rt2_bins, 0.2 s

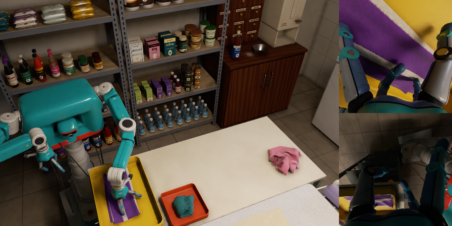R 303 -157 154, 0 0 -100, -53 85 0, 36, tips 0 -25 123, 92 0 112, 0 24 123, -96 0 109. L 599 106 16, 0 0 -100, 32 95 0, 70, tips 0 97 107, 98 0 107, 0 14 98, -76 0 122. Base. Camera 1453 -70 1307, -67 37 -64, 50 87 -2

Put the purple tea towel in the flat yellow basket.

0 128 128 128 128 128 128 181 128 128 128 128 128 128 128 128 128 128 128 128 131 138 129 127 127 141 114 128 128 128 128 128 128 128 128 128 128 128 128 128 128 128
